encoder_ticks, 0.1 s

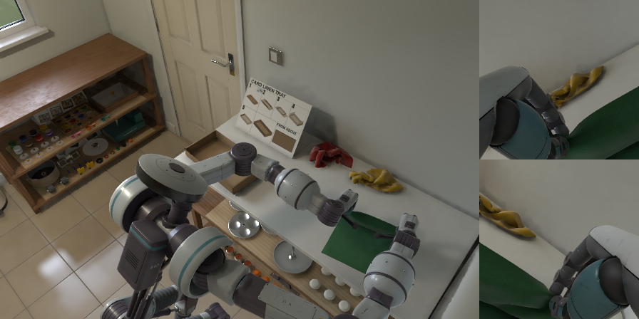R joints 121 80 -92 90 91 -27 -3, 829 -572 889, 33 7 -94, 92 19 34, 0, tips 22 52 150, 30 71 153, 6 70 152. L joints 122 -11 -92 79 31 -100 99, 770 -342 899, 34 7 -94, -92 -20 -34, 0, tips 22 -52 150, 30 -69 153, 6 -68 153. Torso joints 306. Base. Camera -260 -816 2293, 47 53 -71, 71 -70 -6
3428,2955,999,3075,3089,1737,2016,0,22,52,150,30,71,153,6,70,152,3433,1919,1000,2951,2402,914,3175,0,22,-52,150,30,-69,153,6,-68,153,306,0,0,2048

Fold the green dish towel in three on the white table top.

3415,2970,992,3091,3088,1757,2015,1,22,57,148,30,65,151,6,69,152,3423,1915,985,2963,2399,906,3196,0,23,-60,148,29,-61,150,6,-67,153,304,0,0,2048
